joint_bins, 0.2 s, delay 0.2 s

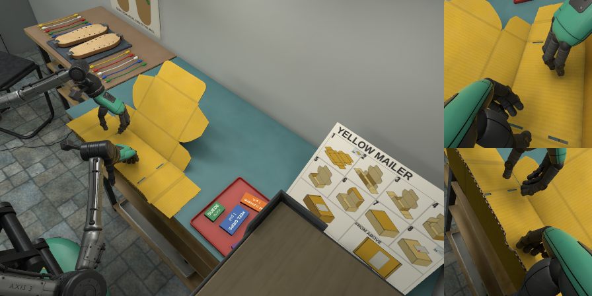R joints 37 33 -46 113 37 -79 19, 453 -58 22, -9 -6 -99, 82 56 -11, 82, tips 15 -2 125, 21 94 126, 4 94 125, -13 97 122, -27 95 107. L joints 43 22 -29 89 52 -87 -9, 524 92 51, -23 -2 -97, -70 70 15, 33, tips 15 -24 124, 21 -73 126, 4 -70 125, -12 -71 122, -27 -72 109. Torso joints 272. Base. Camera 254 -634 826, 50 40 -76, 71 -70 10

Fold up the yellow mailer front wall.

128 128 128 128 128 128 128 232 128 128 127 128 129 127 128 129 128 128 128 128 128 128 128 119 133 142 132 133 130 144 84 128 128 128 128 128 128 128 128 128 128 128 128 128 128 128 128 128 128 128
